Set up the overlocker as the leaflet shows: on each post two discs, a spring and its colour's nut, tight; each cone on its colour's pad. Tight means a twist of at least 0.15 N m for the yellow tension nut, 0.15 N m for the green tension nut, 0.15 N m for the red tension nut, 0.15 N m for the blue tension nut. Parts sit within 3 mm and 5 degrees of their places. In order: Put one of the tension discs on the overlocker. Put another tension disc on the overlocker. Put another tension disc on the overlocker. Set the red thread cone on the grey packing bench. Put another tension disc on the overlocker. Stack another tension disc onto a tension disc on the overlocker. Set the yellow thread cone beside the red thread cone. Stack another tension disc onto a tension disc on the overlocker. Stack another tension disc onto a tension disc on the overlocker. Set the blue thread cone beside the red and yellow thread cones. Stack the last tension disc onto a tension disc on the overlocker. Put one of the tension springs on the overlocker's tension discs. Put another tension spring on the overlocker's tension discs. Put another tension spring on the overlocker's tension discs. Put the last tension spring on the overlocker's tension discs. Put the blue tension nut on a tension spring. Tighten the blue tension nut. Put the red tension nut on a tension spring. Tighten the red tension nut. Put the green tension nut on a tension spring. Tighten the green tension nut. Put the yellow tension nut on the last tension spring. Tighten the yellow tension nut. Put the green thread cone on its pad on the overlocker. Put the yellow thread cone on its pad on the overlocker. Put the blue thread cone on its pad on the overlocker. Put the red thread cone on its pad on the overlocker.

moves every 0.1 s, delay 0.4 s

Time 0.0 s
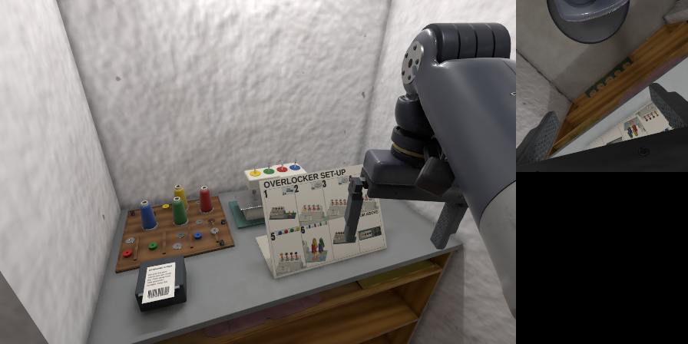C528 R547565318500600500401500510110e539536239 E506528

hold
R500498500
R500494500e500495500
R501489500e500488500
R501485500e500483499
R501480500e500481500
R500475500e500480501
R500474500e500479502
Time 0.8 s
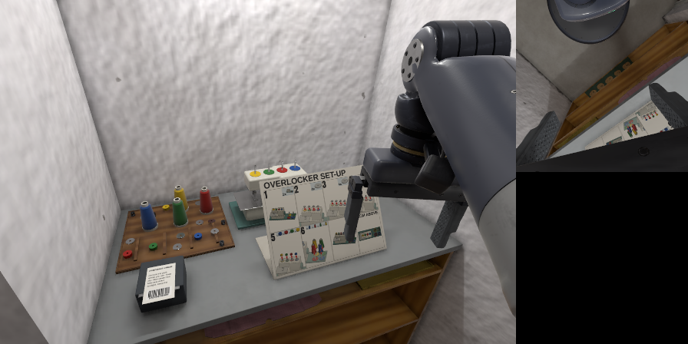C528 R547565318500600500401500510110e539537239 E506528

R501478500e500479500
R501479500e500480500
R500479500e500479500
R500479500e500479500
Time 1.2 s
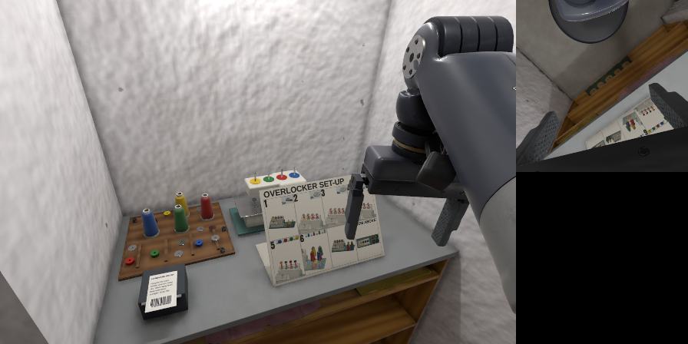C528 R547564318500600500401500510110e539537240 E506528

R501479500e500479500
R501479500e500479499
R501478500e500479499
R500479499e500479499
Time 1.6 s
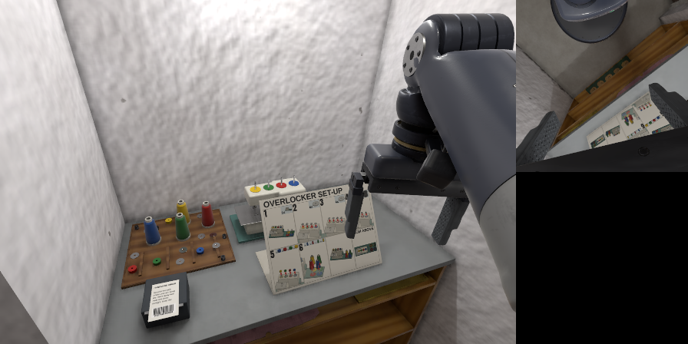C528 R547564318500600500401500510110e539537240 E506528

R500479499e500479499
R501479500e500479500
R501479500e500480500
R501479500e500480500
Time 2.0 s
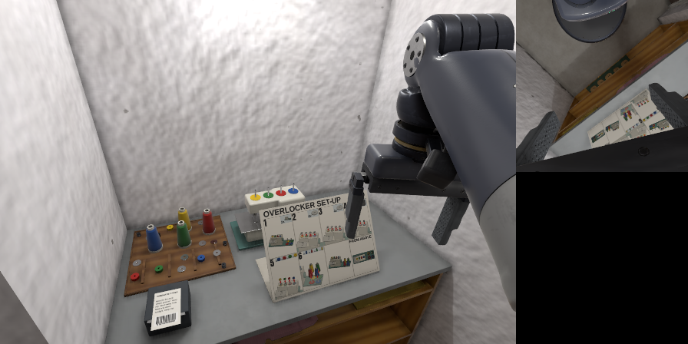C528 R547564318500600500401500510110e539537240 E506528

R500480500e500479500
R500480500e500479500
R501480500e500479500
R501481500e500479499
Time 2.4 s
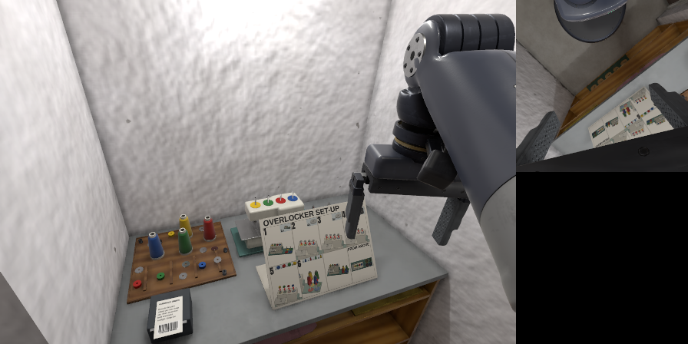C528 R547564318500600500401500510110e539537240 E506528

R501486500e500481498
R500491500e500487498
hold
hold
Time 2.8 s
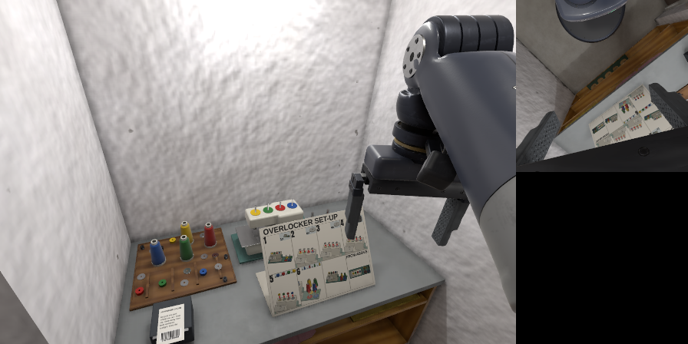C528 R547564318500600500401500510110e539537240 E506528

hold
hold
B501500501
B507499507
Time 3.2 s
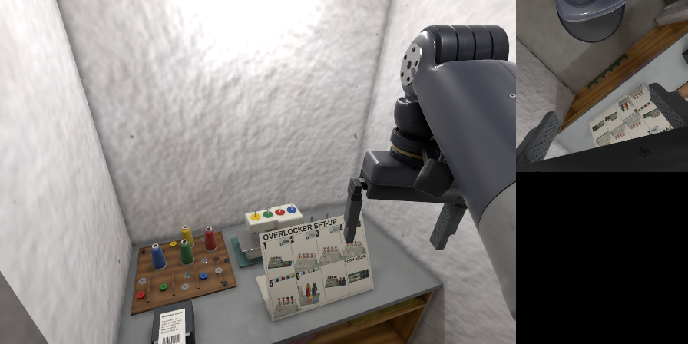C528 R547566318500600500401500510110e539536239 E506528

B518498519
B532498532
B544498544
B552497553
B557497559
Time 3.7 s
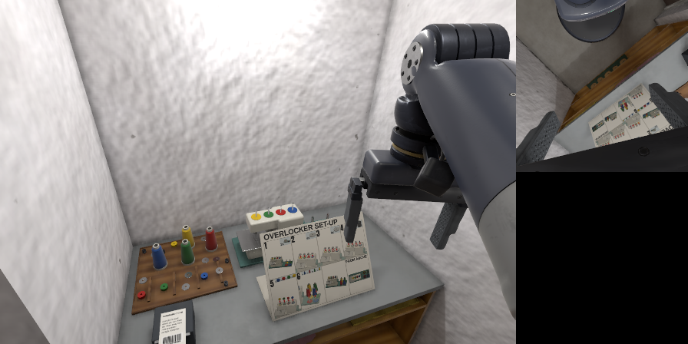C528 R547565318500600500401500510110e540536240 E506528

B561498562
B560498562
B557497559
B551497553
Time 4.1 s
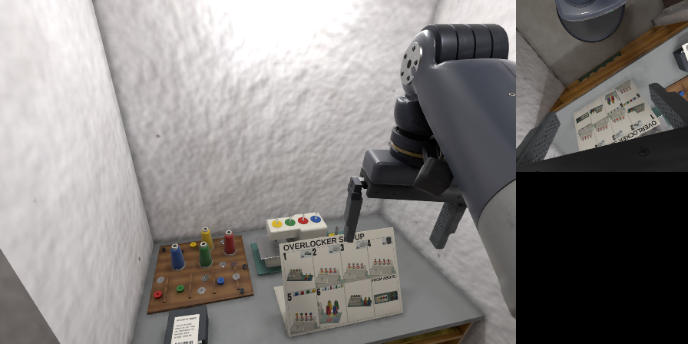C528 R547566318500600500401500510110e539536240 E506528

B542498544
R500499498 B531498532
B518499518
hold
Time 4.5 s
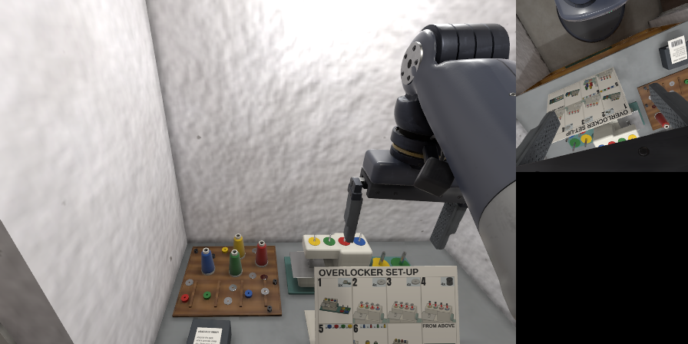C528 R547566318500600500401500510110e539536239 E506528

hold
hold
hold
E500501
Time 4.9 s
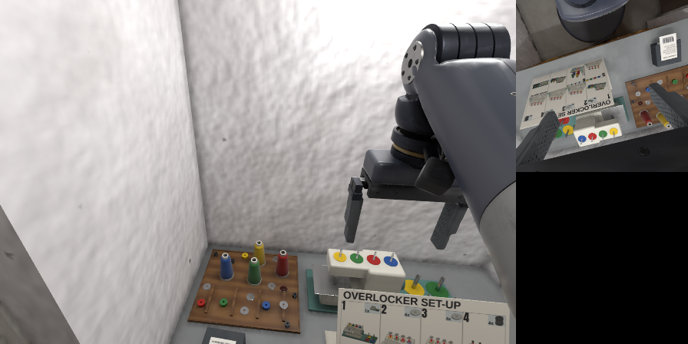C528 R547566318500600500401500510110e539536238 E506528

E493514
E479541
E464571
E455589
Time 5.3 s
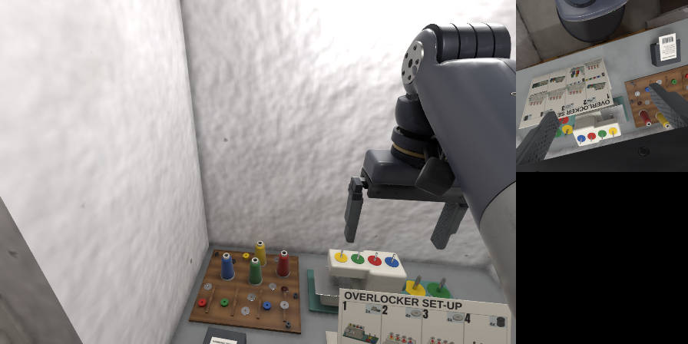C528 R547565318500600500401500510110e539536239 E506528

E456586
E468562
hold
hold
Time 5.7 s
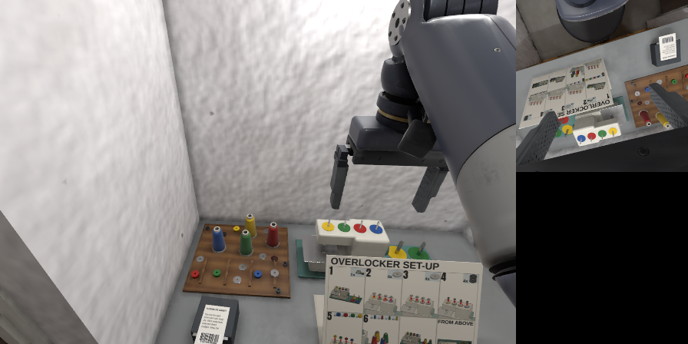C536 R540562322500600500400500503110e538532243 E502536

hold
hold
hold
hold
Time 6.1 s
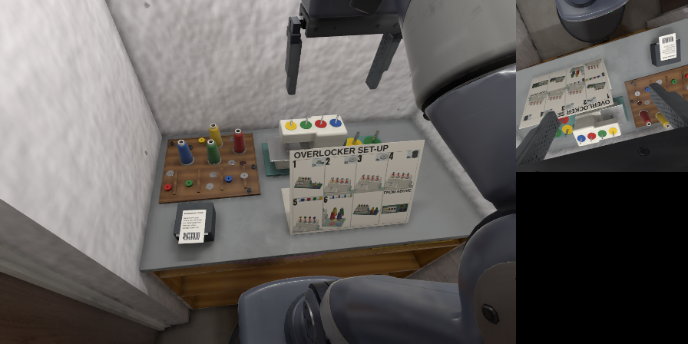C553 R525556330500600500401500487110e535526252 E493553

R497501506
R493505512500500500460
R488518520500500500460
R485531525500501500460
R484539527
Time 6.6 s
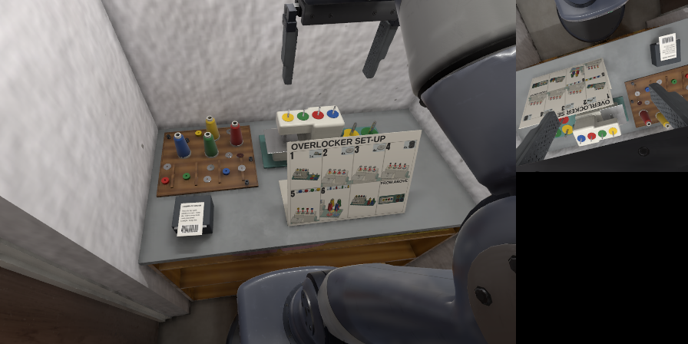C554 R524555331500600500401500487110e535526252 E493554

R485543527
R485544526501501501460
R485545526501501501460
R486544525500501500460
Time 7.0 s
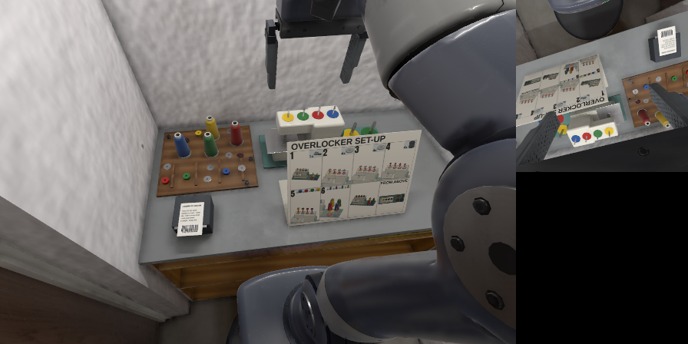C554 R518565340500600500401500487110e535525259 E493554

R486545525500501500463
R486547525
R487548525
R487547525
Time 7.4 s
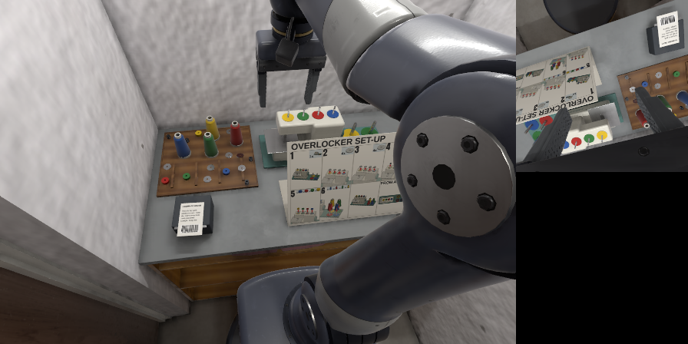C554 R511585352500600500401500488074e533525268 E493554

R487546525501501501500
R486546524
R486545524
R486545523501501500500
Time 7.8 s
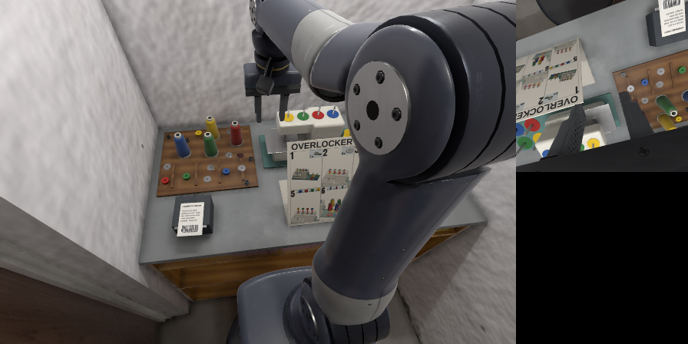C554 R505606363500600499401500489042e528526282 E493554

R485547523
R485546522
R487546522500501501500
R488546522
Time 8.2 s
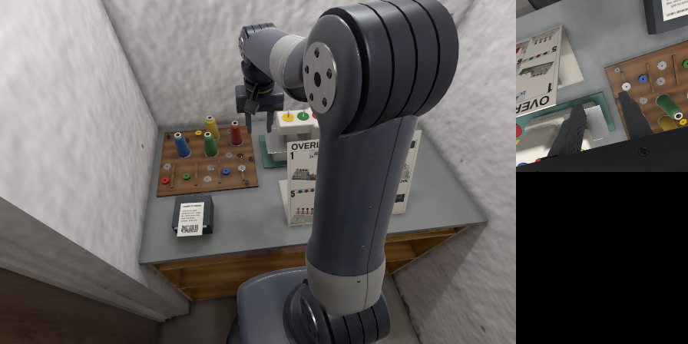C554 R498626373500600500400500490042e523532298 E493554

R489547521501501500500
R489547520501501500500
R489548520
R490547519
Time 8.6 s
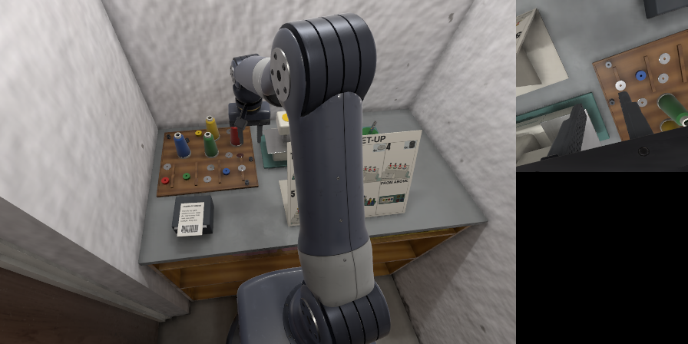C554 R492647383500600499400500492042e516541314 E493554

R491547517501501501500
R492547514
R494543511
R496533506
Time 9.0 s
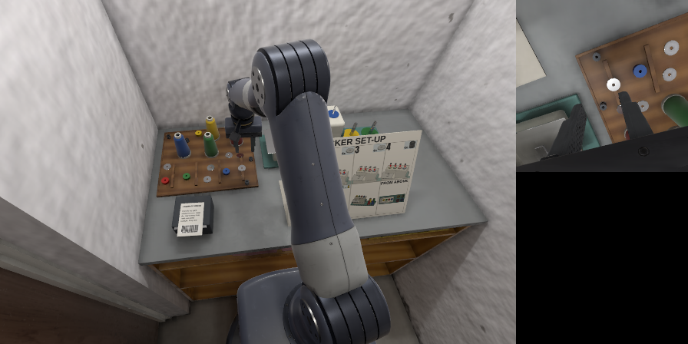C554 R486669392500600499400500493042e510555329 E493554

R499521502
R501509500
R501503500
hold
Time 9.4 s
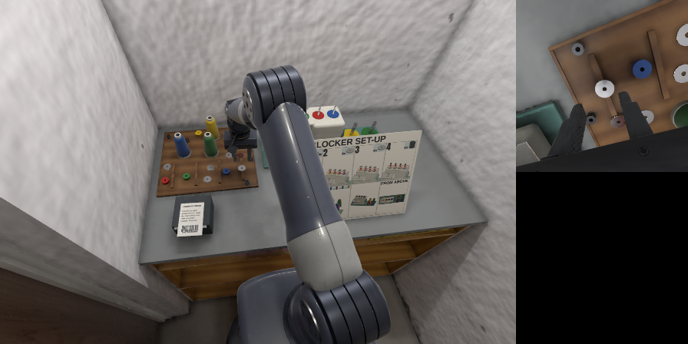C554 R483689398500600499400500494042e506571339 E493554

hold
hold
hold
R501498499
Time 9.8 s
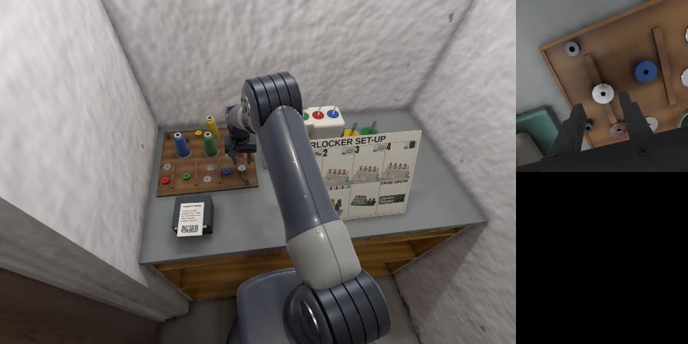C554 R483693398499600500400499494042e505575341 E493554

hold
R501498499
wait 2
R501499499
R500503499
R499510499
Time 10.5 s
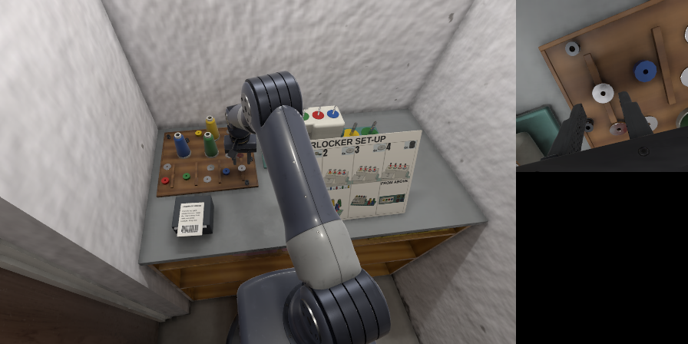C554 R483693398499600500400499494042e505575341 E493554

R499515499
R500517498
R501514498
R501509499
R501505499
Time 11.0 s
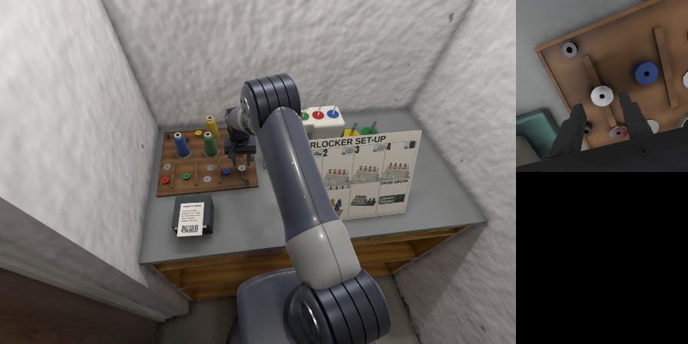C554 R482696398499600500400499494042e504577342 E493554

hold
hold
R501499499500500500460
R501499499500500500460
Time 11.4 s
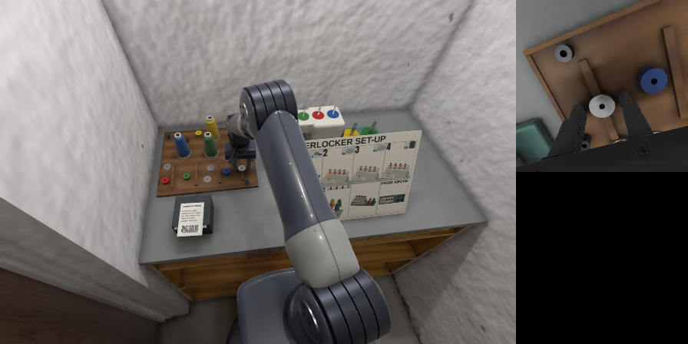C554 R482701398499600500400499494042e504581343 E493554

R501499500500500500460
hold
hold
R500499499
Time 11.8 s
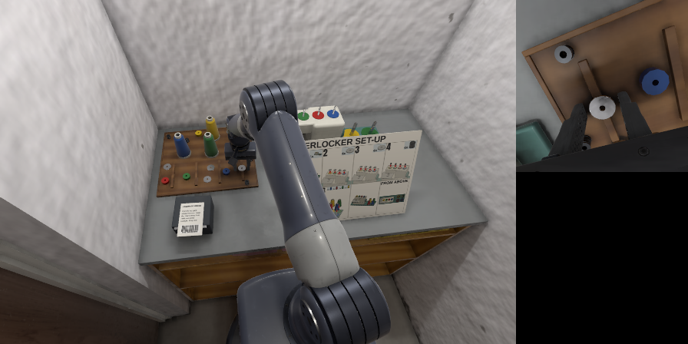C554 R482702398499600500400499494035e503581344 E493554

hold
hold
R501499499
hold
hold
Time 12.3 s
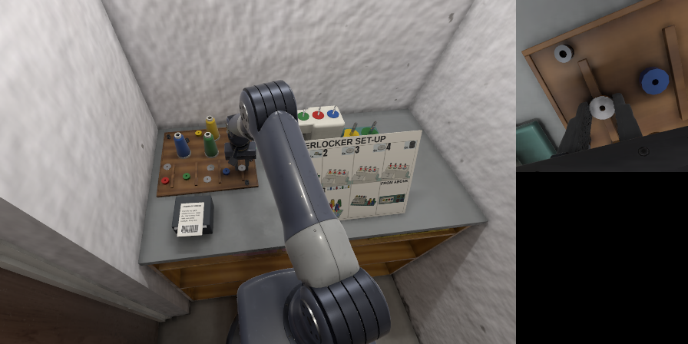C554 R482702398499600500400499494028e503581344 E493554

R500492499
R501482499
R503467500
R506456501
R512448503
R519447505
R525451508
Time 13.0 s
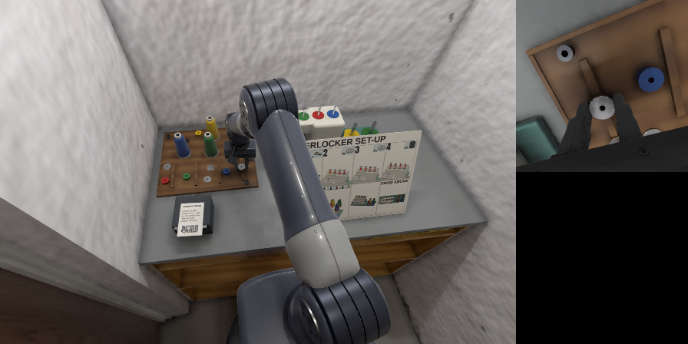C554 R482698398499600500400499494028e504579342 E493554

R530456510
R535460511
R540463512
R542468513
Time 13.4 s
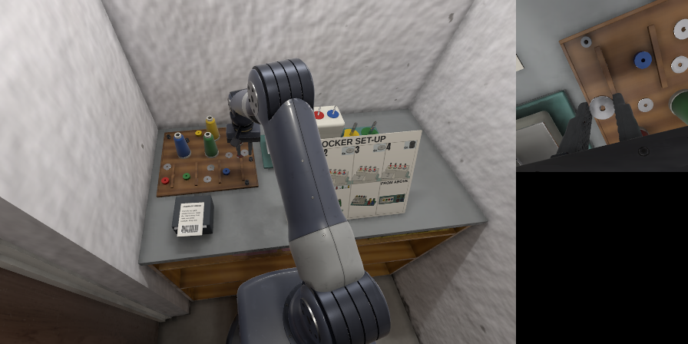C554 R487677400499600500400499494028e509565337 E493554

R543471514
R545475515
R547477516
R549480517
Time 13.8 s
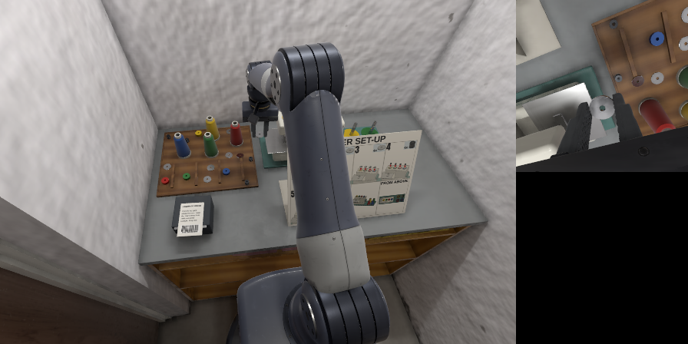C554 R502659405499600500400499494028e518558333 E493554

R550484518
R551487518
R551489518
R550493517
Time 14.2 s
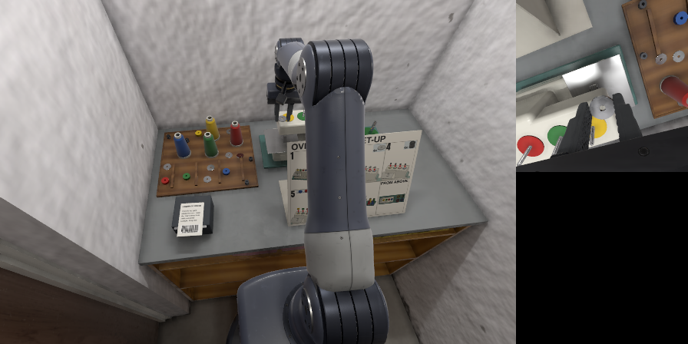C554 R521648412499600500400499494028e528557334 E493554

R550497517
R548504516
R542511515
R526515509
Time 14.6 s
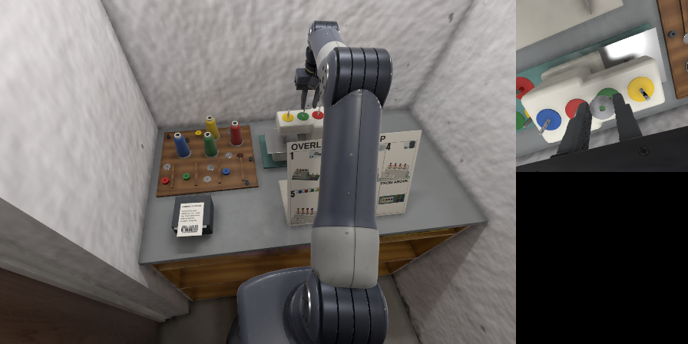C554 R543642421499600500400499494028e538563339 E493554

R511515503
R503508500
R501503499
hold
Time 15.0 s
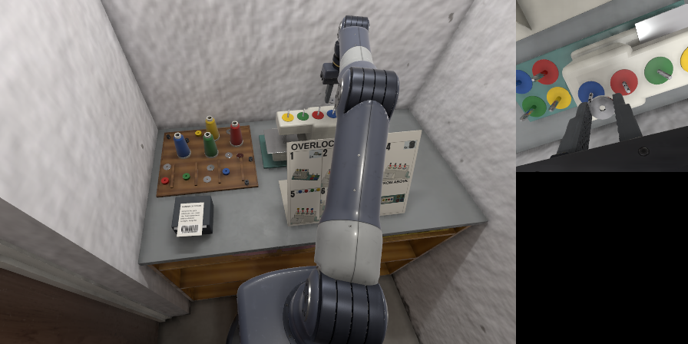C554 R564644428499600500400499494028e549577346 E493554

hold
hold
hold
R499499499
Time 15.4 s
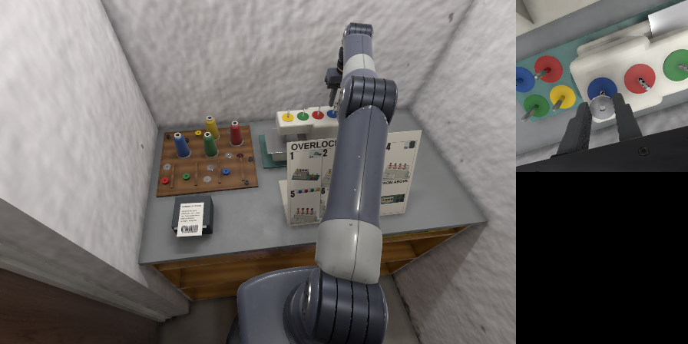C554 R567648429499600500400499494028e550580347 E493554

hold
R499499499
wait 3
R500500498
R500501498
R500502499
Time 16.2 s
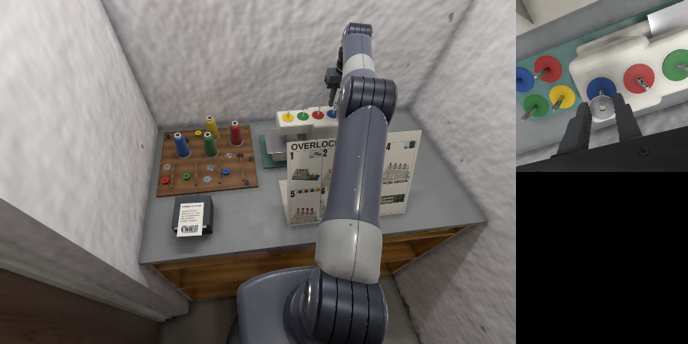C554 R567648430499600500400499494028e550580347 E493554

R501503499
R501503498
R500502498
R499501498
R500501499
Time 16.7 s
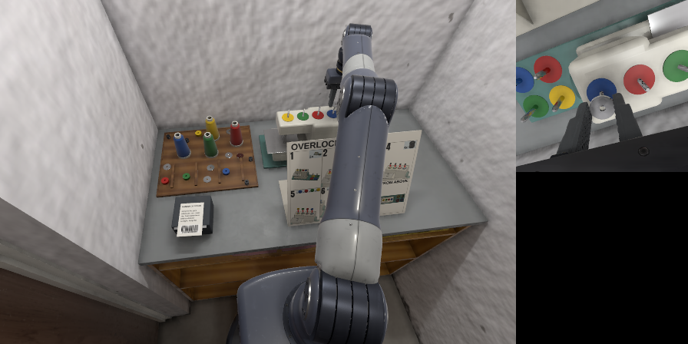C554 R567649429499600500400499494028e550580347 E493554

hold
R500500500
hold
R499500499
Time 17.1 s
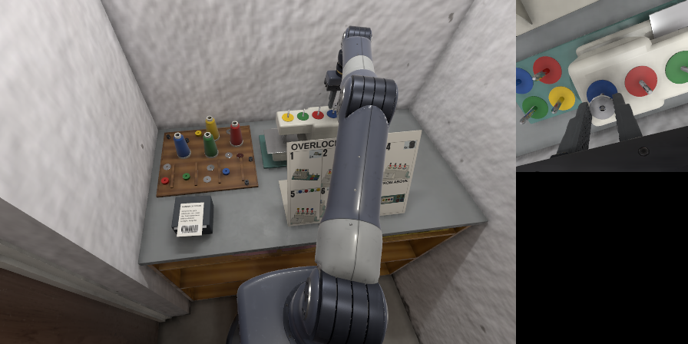C554 R567650429499600500400499494028e550580347 E493554

R499501498
R500502498
R500504499
R500505499
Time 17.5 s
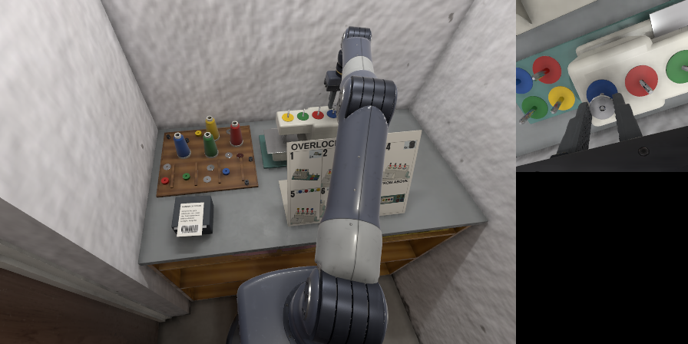C554 R567650429499600500400499494028e550581347 E493554

R500505499
R500504499
R500504499
R500505498
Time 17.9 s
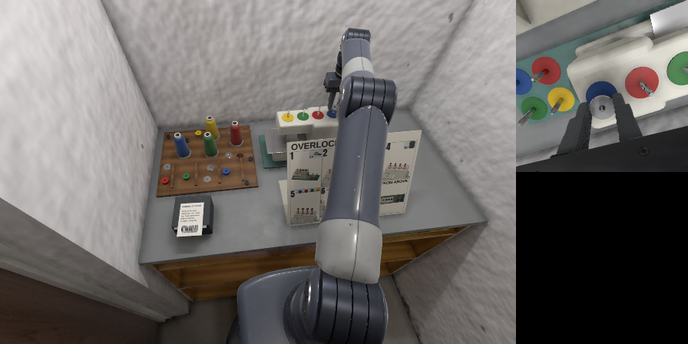C554 R567652429499600500400499494028e550581347 E493554

R500505498
R500505499
R500504499
R500504499
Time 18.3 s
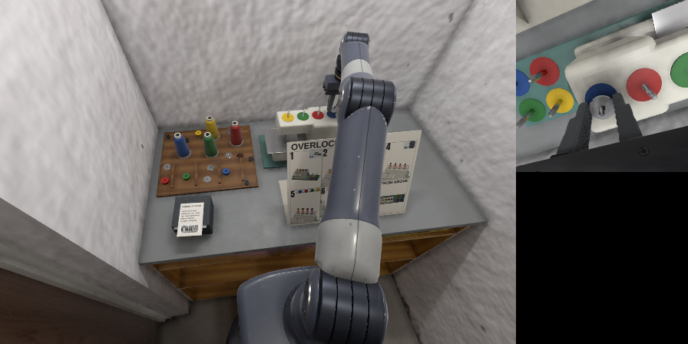C554 R567654429499600500400499494028e550581347 E493554

R500504499
R500505499
R500504498
hold
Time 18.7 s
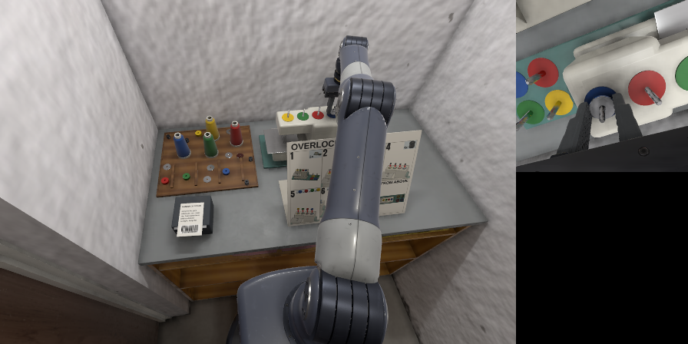C554 R567657429499600500400499494028e550582348 E493554

hold
R500499499500500500500
hold
hold
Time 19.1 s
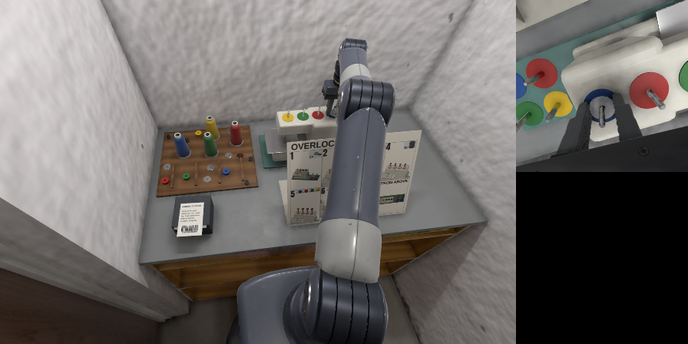C554 R567658429500600500400500494028e550582348 E493554

hold
R500499499500500500514
hold
hold
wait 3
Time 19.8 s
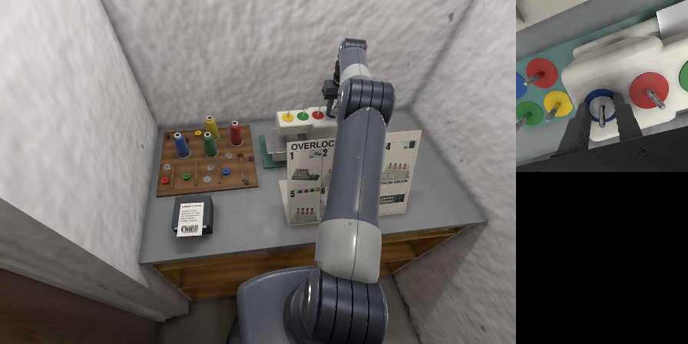C554 R567658429500600500400500494033e550582348 E493554

hold
hold
R501499499
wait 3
R499491498
R497482498
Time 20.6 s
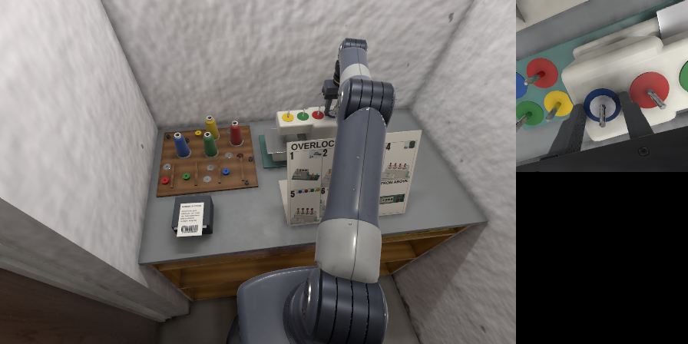C554 R567658429500600500400500494042e550582348 E493554

R488471495
R477467491
R462471486
R452482482
R448492481499499500500
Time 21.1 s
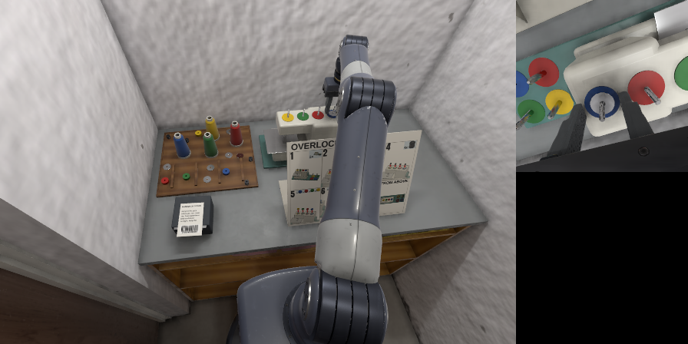C554 R566655429500600500400500493042e550581347 E493554

R449499481
R450505481500499500500
R449509481
R449512481500499501500
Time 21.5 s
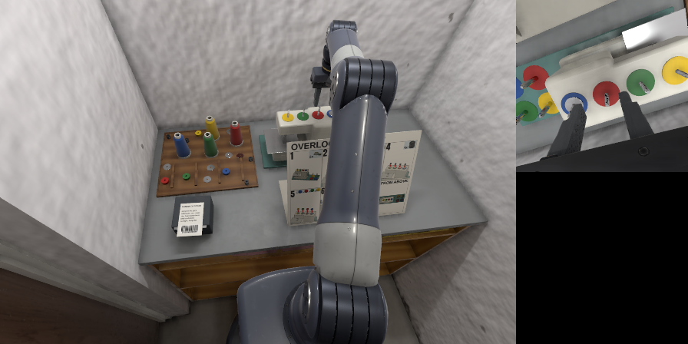C554 R551643424500600500400500494042e542567341 E493554

R450513481
R452514480500499500500
R451517479
R453518481
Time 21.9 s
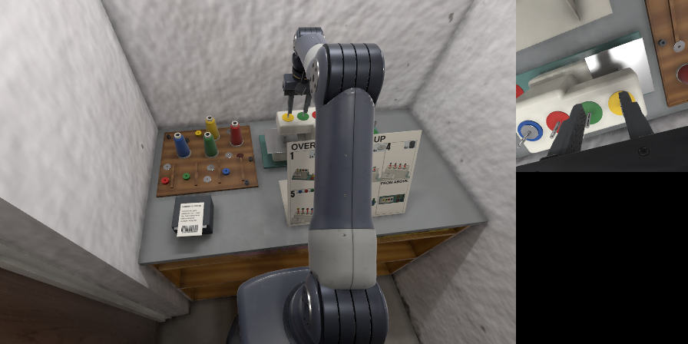C554 R529645415500600500400500492042e531558336 E493554

R453519482500499501500
R453522482
R454524481500499500500
R456524482500499500500
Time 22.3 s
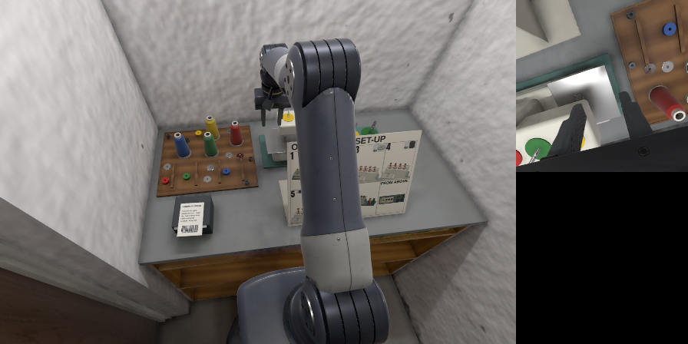C554 R507652407500600500400500491042e521556332 E493554

R456523482500499501500
R456525482500499501500
R457527482
R458532483
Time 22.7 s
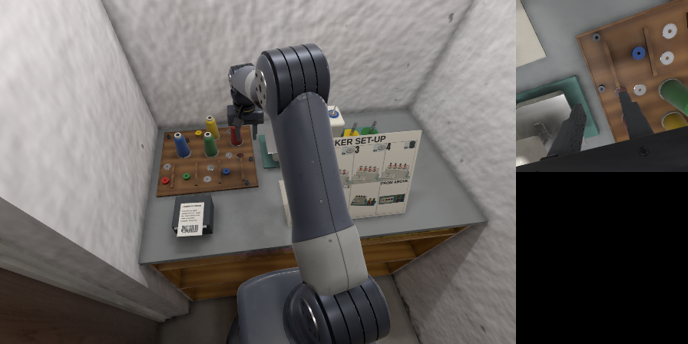C554 R486662399500600500401500490042e510558332 E493554

R461534484500499500500
R467536487
R473536490
R484529495
